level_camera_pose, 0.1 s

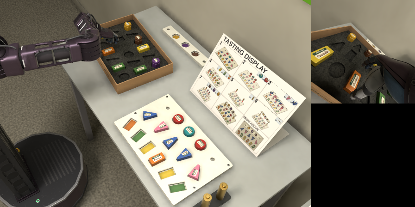R -230 1042 1192, 0 100 0, 88 0 47, 71, tips 13 -3 104, 20 81 105, 5 81 105, -9 34 55, -18 33 50. Base. Camera 1119, 0 78 62, 100 0 0
R443761548500600500588500547071t500500500i500500500m500500500r500500500l500500500 B500500500

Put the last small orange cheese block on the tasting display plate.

Ri500501500m500501500
